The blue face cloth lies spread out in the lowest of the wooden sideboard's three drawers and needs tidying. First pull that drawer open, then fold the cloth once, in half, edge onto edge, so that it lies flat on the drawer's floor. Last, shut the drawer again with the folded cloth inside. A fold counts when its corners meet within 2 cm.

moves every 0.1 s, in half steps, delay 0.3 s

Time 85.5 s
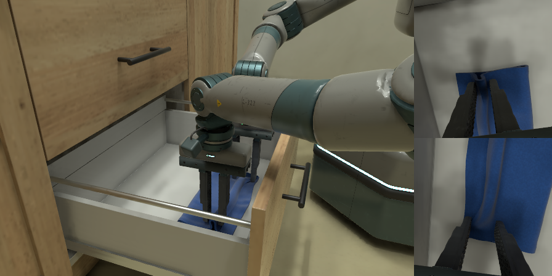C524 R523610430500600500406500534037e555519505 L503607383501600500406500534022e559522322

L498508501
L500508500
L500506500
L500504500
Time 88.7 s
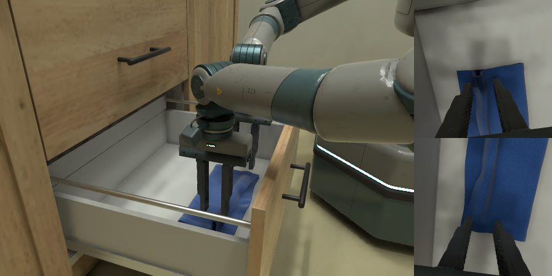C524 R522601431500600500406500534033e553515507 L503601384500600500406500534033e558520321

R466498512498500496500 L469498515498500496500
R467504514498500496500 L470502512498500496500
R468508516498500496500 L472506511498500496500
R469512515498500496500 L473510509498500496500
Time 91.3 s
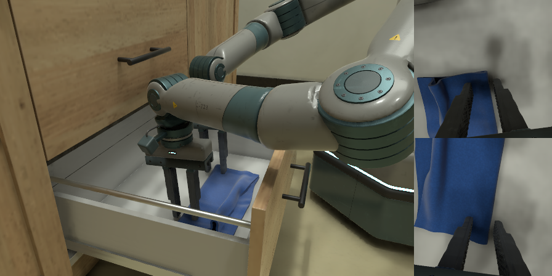C524 R505609437508600497406509534033e555517498 L488609390508600497406509534033e547530338

R504500498499500498496 L504502500499500498496
L505500497
R506500499499500498496 L505500497499500498496
R506500499499500498500 L507500496499500498500
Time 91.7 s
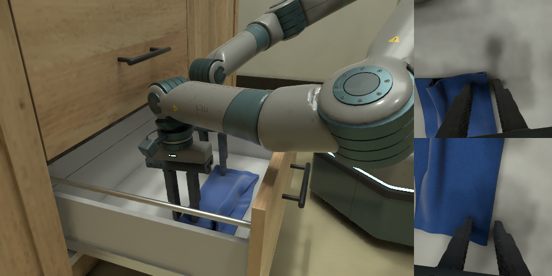C524 R505610437508600497406509534034e555517497 L488610390508600497406509534033e547531338

R506500499498500496496 L507500496499500498496
R506500499 L507500496498500496500
R506500499499500498496 L505500497498500496496
R506500499499500498500 L505500497
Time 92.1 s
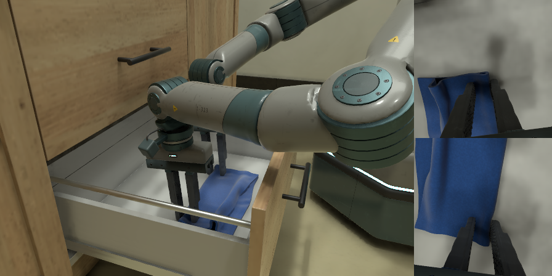C524 R505610437510599497406510533025e555517497 L489610389510599496407510534025e547531338

R506500499499500498496 L505502497499500498496
R504500500498500496500
R504500498 L504502498499500498500
hold
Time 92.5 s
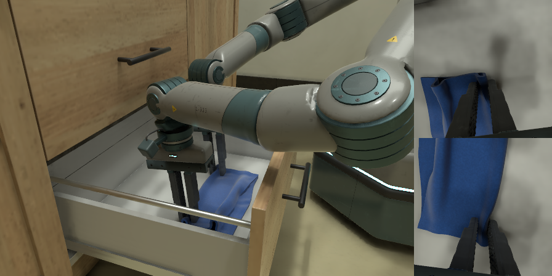C524 R506610436511599496406512533017e555518497 L490610389512599496407512534017e546531338

L504502498499500498500
hold
R503500501500500500497 L504502498500500500496
R501500502500500500506
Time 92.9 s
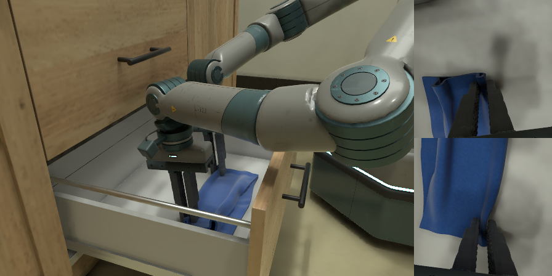C524 R507610436513599495407514533013e556518496 L490610389513599495407513534013e546531338

hold
R501500502 L502502499
hold
R501500502500500500490 L502502499499500498495
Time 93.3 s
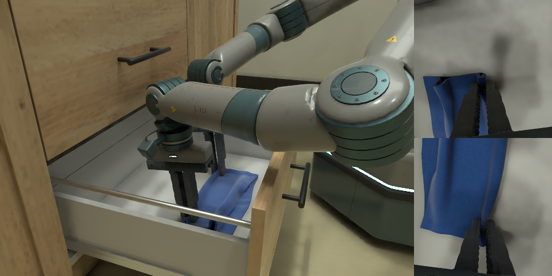C524 R507610436513599495407514533010e556518496 L490610389513599495407514534010e546531338

L502502499500500500495
L502502499500500500500
L502502499
hold
